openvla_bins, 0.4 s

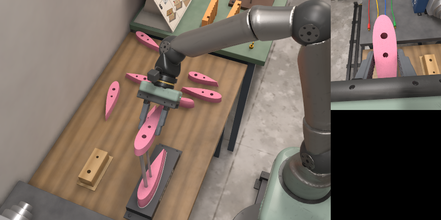R -43 50 1070, -29 95 10, -92 -30 23, 40. Base. Camera 1985, -2 -58 -81

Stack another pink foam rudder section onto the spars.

122 145 128 128 128 128 70 128 128 128
